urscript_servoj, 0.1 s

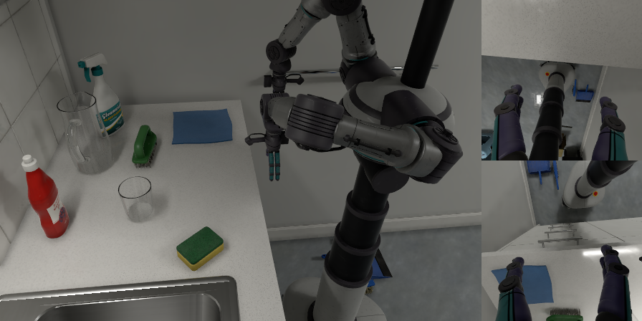R joints 161 -13 -22 138 36 -34 -139, 226 -235 161, 0 0 -100, 0 100 0, 83, tips 0 -50 96, 8 49 97, -8 49 97. L joints 111 2 66 101 109 65 0, 274 -33 110, 0 0 -100, 0 -100 0, 83, tips 0 50 96, 8 -49 97, -8 -49 97. Torso joints 418. Camera 431 700 715, -8 -78 -62, -99 10 1
servoj([2.8040, -0.2332, -0.3910, 2.4015, 0.6254, -0.5953, -2.4206]) # right
rq_move(0) # right
set_thumb([0.000, -0.050, 0.096]) # right
set_index([0.008, 0.049, 0.097]) # right
set_middle([-0.008, 0.049, 0.097]) # right
servoj([1.9457, 0.0425, 1.1535, 1.7601, 1.8983, 1.1317, -0.0068]) # left
rq_move(0) # left
set_thumb([0.000, 0.050, 0.096]) # left
set_index([0.008, -0.049, 0.097]) # left
set_middle([-0.008, -0.049, 0.097]) # left
set_torso([0.418])

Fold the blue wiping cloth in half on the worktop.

servoj([2.8144, -0.2420, -0.3964, 2.3971, 0.6181, -0.6138, -2.4149]) # right
servoj([1.9535, 0.0446, 1.1593, 1.7592, 1.9073, 1.1384, -0.0113]) # left
set_torso([0.394])
